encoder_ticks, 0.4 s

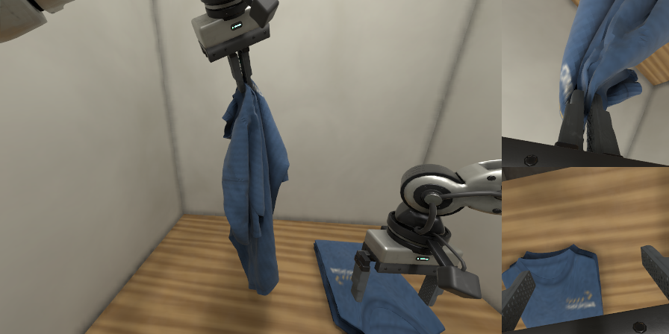R joints -37 130 39 121 -65 70 -128, 367 -237 308, 0 0 -100, 0 100 0, 110. L joints 138 12 -90 60 -80 89 -104, 524 40 675, 65 -13 -74, -28 87 -40, 6. Torso joints 483. Base. Head 3 18. Camera 133 5 621, 95 5 -31, 5 -100 0
1627,3532,2487,3427,1307,2840,594,110,3614,2190,1030,2732,1133,3061,869,6,483,0,0,2048,2083,2253

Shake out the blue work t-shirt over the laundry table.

1627,3532,2487,3427,1307,2840,594,110,3603,2158,1030,2661,1180,3116,1006,4,483,0,0,2048,2083,2254
